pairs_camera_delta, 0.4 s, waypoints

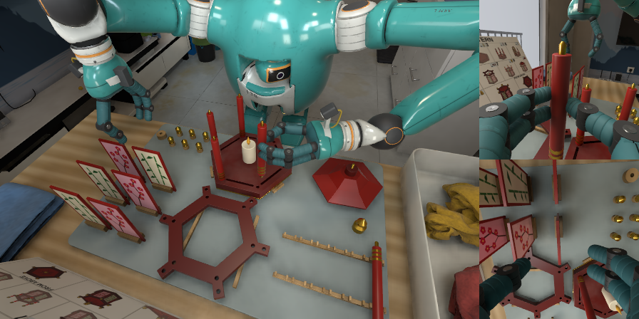R -227 -73 518, 6 67 74, 33 -72 61, 60, tips 0 -39 145, 12 38 147, -12 38 147. L 52 -29 493, -99 11 5, -5 -74 67, 11, tips 0 15 144, 12 -14 146, -12 -14 146. Base. Camera 1340, -7 -67 -74

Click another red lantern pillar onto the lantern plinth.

R: position x=+0 y=+0 z=+0 grip=+1 thumb thumb_x=+0 thumb_y=+0 thumb_z=+0 index index_x=+0 index_y=+0 index_z=+0 middle middle_x=+0 middle_y=+0 middle_z=+0 | L: position x=-7 y=+7 z=+26 rotation rx=+0.7 ry=+6.9 rz=+7.7 grip=-11 thumb thumb_x=+0 thumb_y=-25 thumb_z=-13 index index_x=+0 index_y=+20 index_z=-9 middle middle_x=+0 middle_y=+20 middle_z=-9 | base forward=+0 left=+0 turn_left=+0.0
